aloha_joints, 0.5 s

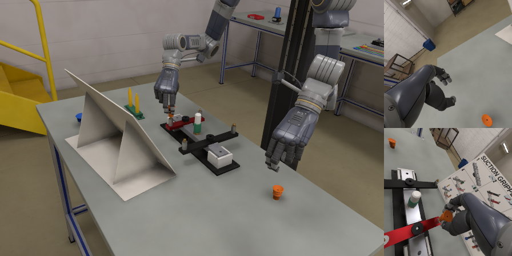R joints 59 23 -83 98 36 -65 -20, 447 -81 130, 0 2 -100, 70 72 1, 18, tips 16 29 124, 25 62 126, 6 63 125, -11 43 56, -22 42 51. L joints 73 12 -39 109 18 -82 -14, 420 401 193, 0 0 -100, -97 -25 0, 37, tips 15 -21 124, 24 -73 125, 6 -73 125, -10 -40 66, -21 -39 60. Torso joints 770. Base. Camera 962 792 635, -50 -71 -50, -83 55 5
[1.272, 0.206, -0.680, 1.897, 0.315, -1.424, -0.252, 0.39, 0.015, -0.021, 0.124, 0.024, -0.073, 0.125, 0.006, -0.073, 0.125, -0.010, -0.040, 0.066, -0.021, -0.039, 0.060, 1.030, 0.405, -1.446, 1.719, 0.630, -1.134, -0.341, 0.19, 0.016, 0.029, 0.124, 0.025, 0.062, 0.126, 0.006, 0.063, 0.125, -0.011, 0.043, 0.056, -0.022, 0.042, 0.051, 0.770, 0.000, 0.000, 0.000]

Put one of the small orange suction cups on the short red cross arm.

[1.272, 0.206, -0.680, 1.897, 0.315, -1.424, -0.252, 0.38, 0.015, -0.021, 0.124, 0.024, -0.074, 0.126, 0.006, -0.072, 0.125, -0.010, -0.040, 0.065, -0.021, -0.039, 0.060, 1.042, 0.394, -1.457, 1.710, 0.624, -1.122, -0.353, 0.03, 0.019, 0.055, 0.115, 0.021, 0.045, 0.120, 0.005, 0.052, 0.120, -0.011, 0.043, 0.056, -0.021, 0.041, 0.051, 0.770, 0.000, 0.000, 0.000]
